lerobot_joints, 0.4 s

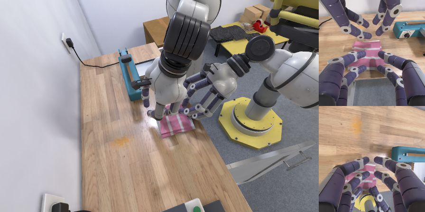R joints 110 2 -121 46 -74 89 -35, 948 -193 957, 14 -31 -94, -31 -92 26, 14, tips 29 -20 234, 29 20 235, -29 20 234, -29 -20 235. L joints 73 12 -74 99 -147 77 -35, 832 -136 905, 69 -33 -64, -45 -89 -3, 40, tips 29 33 234, 29 -33 235, -29 -33 234, -29 32 234. Torso joints 529. Camera 1152 144 1469, -34 -51 -79, -76 64 -8
{"right_j1.pos": 110.0, "right_j2.pos": 2.3, "right_j3.pos": -120.8, "right_j4.pos": 46.4, "right_j5.pos": -74.4, "right_j6.pos": 88.6, "right_j7.pos": -35.2, "right_grip.pos": 7, "right_thumb_x.pos": 29.4, "right_thumb_y.pos": -20.1, "right_thumb_z.pos": 234.5, "right_index_x.pos": 29.5, "right_index_y.pos": 19.6, "right_index_z.pos": 234.6, "right_middle_x.pos": -29.5, "right_middle_y.pos": 20.2, "right_middle_z.pos": 234.5, "right_ring_x.pos": -29.5, "right_ring_y.pos": -19.9, "right_ring_z.pos": 234.7, "left_j1.pos": 73.4, "left_j2.pos": 11.7, "left_j3.pos": -73.8, "left_j4.pos": 99.0, "left_j5.pos": -146.6, "left_j6.pos": 76.7, "left_j7.pos": -34.6, "left_grip.pos": 20, "left_thumb_x.pos": 29.5, "left_thumb_y.pos": 32.6, "left_thumb_z.pos": 234.2, "left_index_x.pos": 29.5, "left_index_y.pos": -32.5, "left_index_z.pos": 234.6, "left_middle_x.pos": -29.5, "left_middle_y.pos": -32.8, "left_middle_z.pos": 234.2, "left_ring_x.pos": -29.5, "left_ring_y.pos": 32.2, "left_ring_z.pos": 234.3, "t1.pos": 529.3}

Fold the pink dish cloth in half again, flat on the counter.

{"right_j1.pos": 110.0, "right_j2.pos": 2.3, "right_j3.pos": -120.8, "right_j4.pos": 46.3, "right_j5.pos": -74.4, "right_j6.pos": 88.6, "right_j7.pos": -35.2, "right_grip.pos": 7, "right_thumb_x.pos": 29.4, "right_thumb_y.pos": -20.1, "right_thumb_z.pos": 234.0, "right_index_x.pos": 29.5, "right_index_y.pos": 19.4, "right_index_z.pos": 234.9, "right_middle_x.pos": -29.5, "right_middle_y.pos": 20.2, "right_middle_z.pos": 234.5, "right_ring_x.pos": -29.5, "right_ring_y.pos": -20.0, "right_ring_z.pos": 234.6, "left_j1.pos": 73.3, "left_j2.pos": 12.3, "left_j3.pos": -73.8, "left_j4.pos": 99.1, "left_j5.pos": -146.4, "left_j6.pos": 76.2, "left_j7.pos": -34.9, "left_grip.pos": 11, "left_thumb_x.pos": 29.4, "left_thumb_y.pos": 23.3, "left_thumb_z.pos": 234.2, "left_index_x.pos": 29.5, "left_index_y.pos": -23.6, "left_index_z.pos": 234.6, "left_middle_x.pos": -29.5, "left_middle_y.pos": -24.0, "left_middle_z.pos": 234.3, "left_ring_x.pos": -29.5, "left_ring_y.pos": 23.7, "left_ring_z.pos": 234.3, "t1.pos": 529.2}
